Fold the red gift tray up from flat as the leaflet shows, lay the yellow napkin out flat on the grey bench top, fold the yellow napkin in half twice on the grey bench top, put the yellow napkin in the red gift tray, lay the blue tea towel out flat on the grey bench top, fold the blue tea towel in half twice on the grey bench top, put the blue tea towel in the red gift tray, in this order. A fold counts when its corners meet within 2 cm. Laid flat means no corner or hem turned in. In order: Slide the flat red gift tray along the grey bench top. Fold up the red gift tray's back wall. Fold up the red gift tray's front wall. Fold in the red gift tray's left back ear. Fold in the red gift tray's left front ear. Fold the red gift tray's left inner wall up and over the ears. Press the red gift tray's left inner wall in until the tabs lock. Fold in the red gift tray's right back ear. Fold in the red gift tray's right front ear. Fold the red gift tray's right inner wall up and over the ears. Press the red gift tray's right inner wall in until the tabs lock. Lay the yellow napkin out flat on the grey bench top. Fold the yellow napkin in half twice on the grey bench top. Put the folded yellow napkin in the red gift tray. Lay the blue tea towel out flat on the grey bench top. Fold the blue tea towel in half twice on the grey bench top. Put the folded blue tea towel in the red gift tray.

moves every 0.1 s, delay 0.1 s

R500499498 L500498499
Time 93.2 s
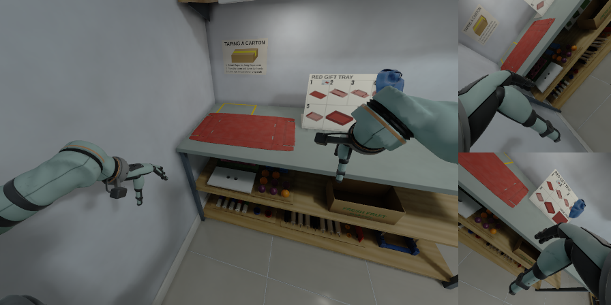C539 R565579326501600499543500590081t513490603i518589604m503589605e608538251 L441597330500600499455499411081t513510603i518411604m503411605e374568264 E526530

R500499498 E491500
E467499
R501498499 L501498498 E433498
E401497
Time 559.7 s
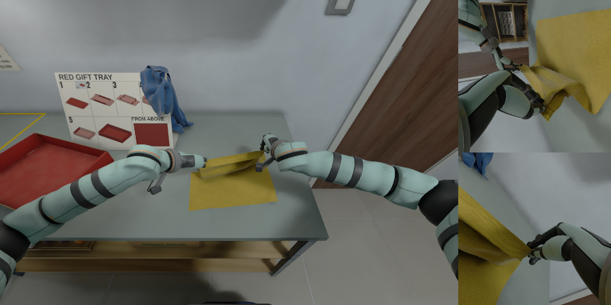C547 R536617354501594533487467593000t512545603i524543606m504536604e605575280 L479614340500570572400501499000t513468604i517461604m506461605e395589268 E500536

R502512484498500500500 L501510486
R502511484 L501510487
R502511483498500500500 L501509488
R502511483498500500500 L502508487
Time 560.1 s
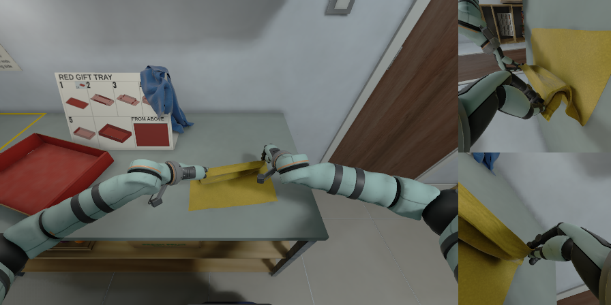C547 R537623347501595531487469594000t512545603i524543606m504536604e607578277 L479619334500569572400502499000t513468604i517461604m506461605e395593264 E500536

R503512482498500500500e505504495 L502508486
R503510482498500500500 L502507486
R502507482 L502507487
R501504484 L501505489
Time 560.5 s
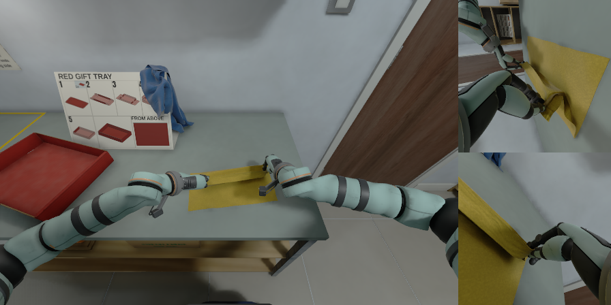C547 R538628340501596528487472595000t512545603i524543606m504536604e609580274 L480622328500569572400501499000t513468604i517461604m506461605e394597260 E500536

R501502487 L501502491
L501500495
R500499498
R500499499 L500499499
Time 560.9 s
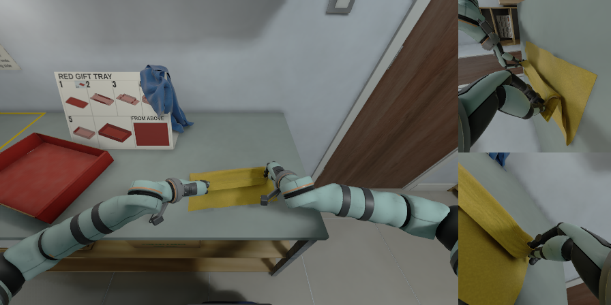C547 R538629336501596528487472595000t512545603i524543606m504536604e610581273 L481624326500569572400501499000t513468604i517461604m506461605e394598259 E500536

hold
Rt503515493m501496497
Rt502506497i493491496m500502499
Rt501490501i494503499m499511501
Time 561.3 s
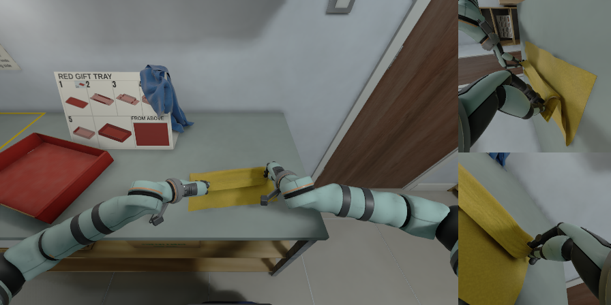C547 R538629335501596528487472595000t513545603i524544606m505535603e610581273 L481624325500569572400501499000t513468604i517461604m506461605e394598258 E500536

Rt500476502i494513500m500521503
Rt502476502i496514499m499524505
Rt502472502i497511498m499522505
Rt500486500i499505499
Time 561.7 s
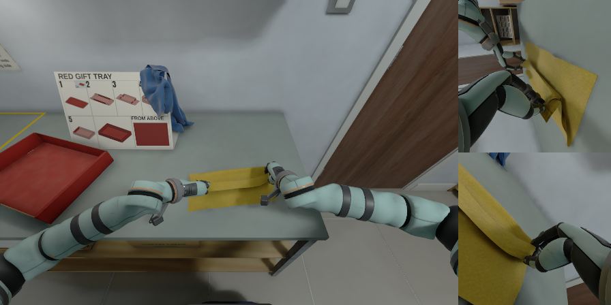C547 R538629335501596528487472595020t513524604i518558605m503556605e610581273 L480624325500569572400501499000t513468604i517461604m506461605e394598258 E500536

Rt500495500i500501500
R500498499t499500501i500498501
R499497498
R499496497t500502500
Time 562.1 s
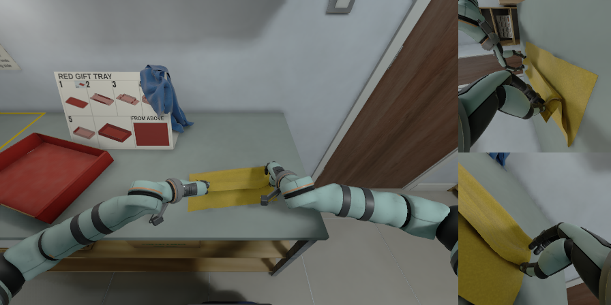C547 R538629335501596528487472595027t513519605i518558606m503558605e610581273 L481624325500569572400501499000t513468604i517461604m506461605e394598258 E500536

R498496497
R498496497t500501500
hold
hold
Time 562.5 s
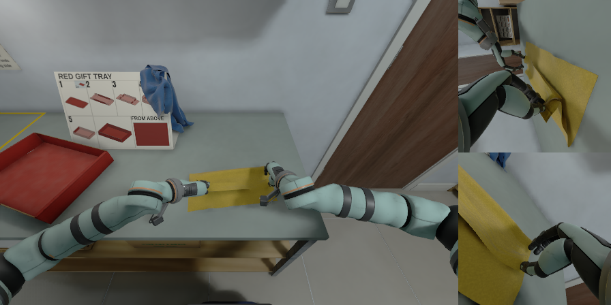C547 R537628334501596528487472595025t513521604i518558606m503558605e610581273 L481624325500569572400501499000t513468604i517461604m506461605e394598258 E500536

R500498499
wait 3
R500499500497500500500 L500499498
R500500501493500500500 L500499497500500501500
R499500502489500500500 L500499496
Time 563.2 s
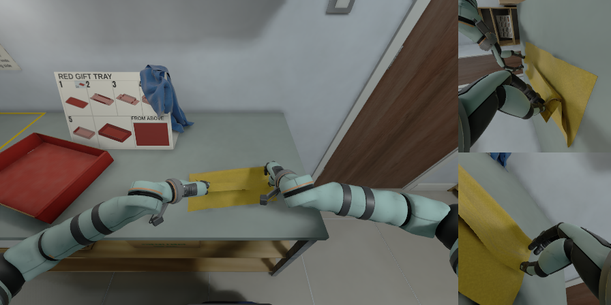C547 R537628335501597523487477596025t513521605i518558606m503558605e610580274 L480624325500569572400501499000t513468604i517461604m506461605e394598258 E500536

R499501502487499499500 L500500496
R499500502486499499500 L500501495
R499499501485500500500 L501501494501500500500
R499499499485500500500e493486511 L501501495
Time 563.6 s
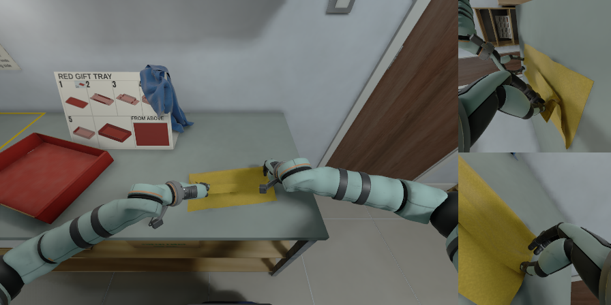C547 R537629335502600502486498599025t513521605i518558606m503558605e607575278 L481625323500569573400501499000t513468604i517461604m506461605e394599257 E500536

R500498497486500500500 L500501495
R501498494488500500500 L500501495501500500500
R501498492491500500500 L500501495
R501498490495500500500 L500501495
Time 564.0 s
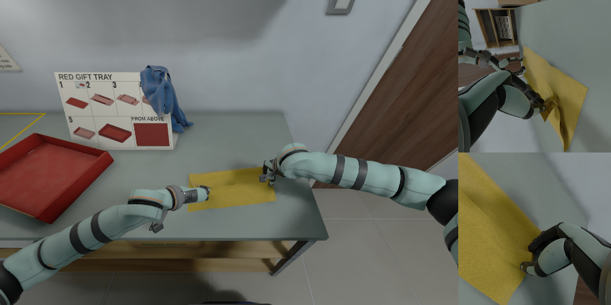C547 R537629333501599485486515598025t513521605i518558606m503558605e606572281 L481626322500568573400501499000t513468604i517461604m506461605e394600255 E500536

R501497487 L500501495
R502498486 L501501494501500500500
R502498487 L501501494
R501498487 L500501495
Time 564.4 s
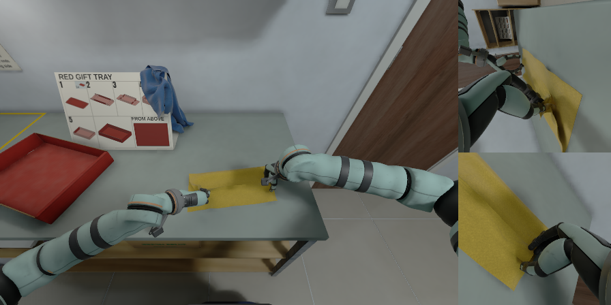C547 R537629328501599483486517598025t513521605i518558606m503558605e608571280 L481627320500567574400501499000t513468604i517461604m506461605e394601254 E500536

R501498486 L500502495501500500500
R501498487 L500501495
R501497488 L501500495
R501497490 L501501496
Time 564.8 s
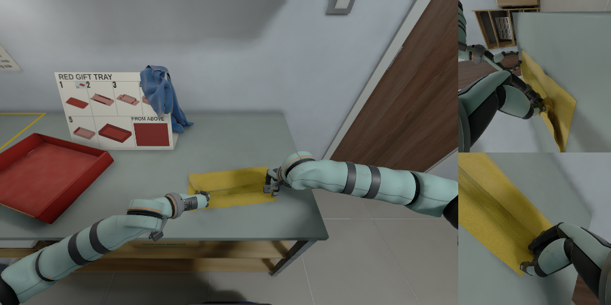C547 R538628322501599483486517598025t513521605i518558606m503558605e610570278 L481628318500567575400501499000t513468604i517461604m506461605e394603251 E500536

R501498492 L500501497
hold
L500499499
hold
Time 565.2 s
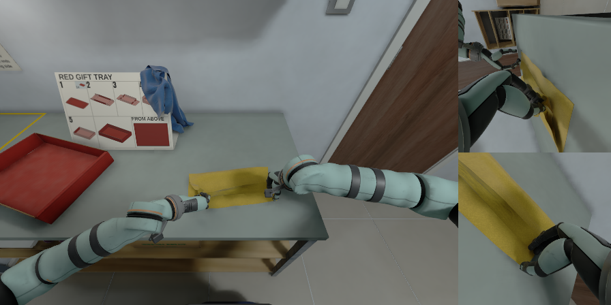C547 R538628320501598483486517598025t513521605i518558606m503558605e611570277 L481629317500567574400501499000t513468604i517461604m506461605e394603251 E500536

hold
hold
hold
Rt500498500i500502500m500501500 Lt502484494i499510495m498506497
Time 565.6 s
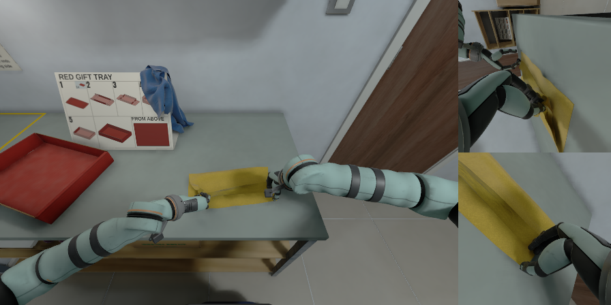C547 R538628320501598483486517597025t513521605i518558606m503558605e611570277 L481629317500567574400501499000t513468604i517461604m506461605e394603251 E500536

Lt501496498i500498500m498496500
Lt500509500i501483502m499483500
Lt500514500i500482501m500480500
Lt501515501i500482500m500483500
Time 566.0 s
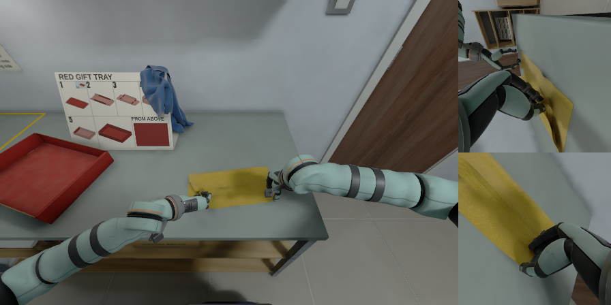C547 R538628320501598483486517597028t513519605i518560606m503559605e611570277 L481629317500567574400501499012t512473604i518449606m504448605e394603251 E500536

Lt500508500i500491499
Lt500503500m500497500
hold
R500498499 L500495499499500500500
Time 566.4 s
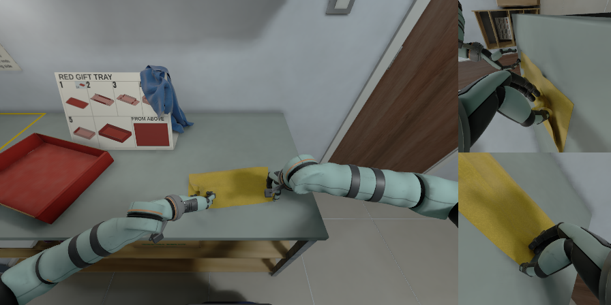C547 R538628320501598483486517597028t513519605i518560606m503559605e611570277 L481629317500567574400501499029t513481604i518440605m503440605e394603251 E500536

R500496499 L498490499495500499500
R500493500 L497486500490500499500
R499491501 L495481504486500500500
R498492503501500500500 L495479507484501500500e495471529
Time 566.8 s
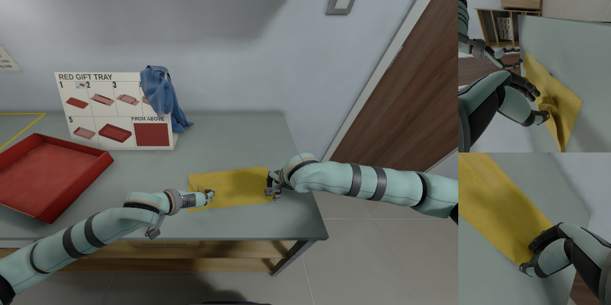C547 R538626320501598483486517597028t513519605i518560606m503559605e611569278 L480624318500576565400501499029t512482604i518440605m503440605e392596258 E500536

R498493504502500500500 L495480508483501500500
R498493505503499500500 L496484508485497499500
R498493505503499500500 L497489508489491498500
R499493505503500500500 L498494507493487497500
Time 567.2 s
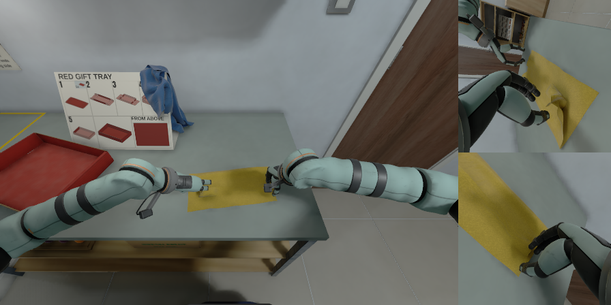C547 R537624323502599486485514598028t513519605i518560606m503559605e610568278 L478617321499588547400502493029t512482604i518440605m503440605e391587266 E500536

R498493505503500500500 L499497507495485496500
R498493506503499500500 L499498506496484496500
R498494507504499500500 L499499506497484496500
R499495507504499500500 L499499506497484496500
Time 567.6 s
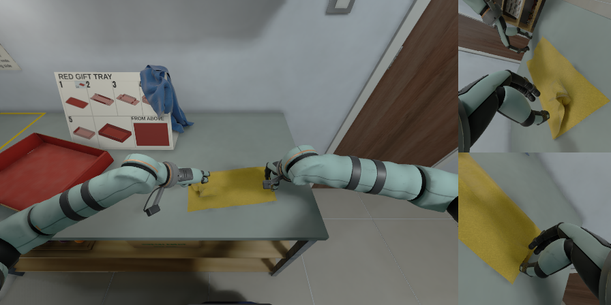C547 R536621326502600491484509598028t513519605i518560606m503559605e610568279 L478617324494592539405507469029t512482604i518440605m503440605e394589267 E500536

R499496506503499500500 L499499506496484496500
R498496507503499500500 L500498506496483496500
R498495508 L499498506497483496500
R498495508 L499499506497484497500
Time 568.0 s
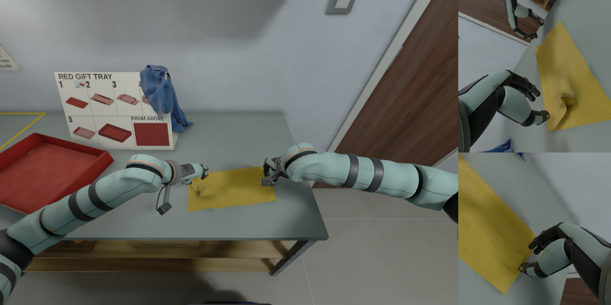C547 R536620330502600495483505598028t513519605i518560606m503559605e608568280 L477617327491594532417510446029t512482604i518440605m503440605e397593268 E500536

R498496508501500500500 L499499506496484497500
R498497508 L499499506496484496500
R498497508501499500500 L499499506497484496500
R498497507 L499499506497484496500
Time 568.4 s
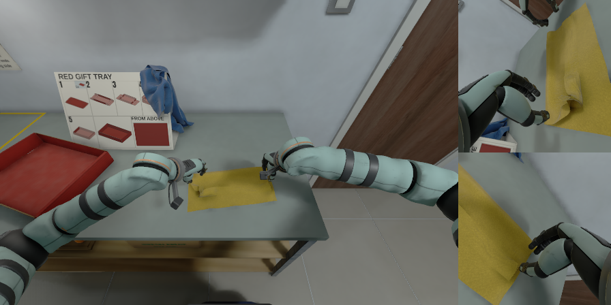C547 R535619334502600496482505598028t513519605i518560606m503559605e607568281 L477617330490597523433510426029t512482604i518440605m503440605e402596269 E500536

R498498507501500501500 L499498506496484496500
R498498507502499501500 L499499506496484496500
R499498508 L499499506496484497500
R499498509 L499498506496484497500
